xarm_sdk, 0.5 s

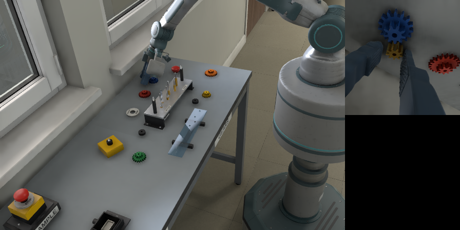R 714 258 20, 23 36 -90, -76 64 6, 33. Base. Camera -342 1108 858, 57 -55 -61, -73 -68 -8
arm.set_servo_cartesian([713.6, 257.5, 20.1, 176.3, 25.2, -131.6])
arm.set_gripper_position(314)
base.move(0.0, 0.0, 0.0)

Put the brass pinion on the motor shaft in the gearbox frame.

arm.set_servo_cartesian([715.7, 255.7, 19.2, 176.3, 25.3, -131.6])
arm.set_gripper_position(201)
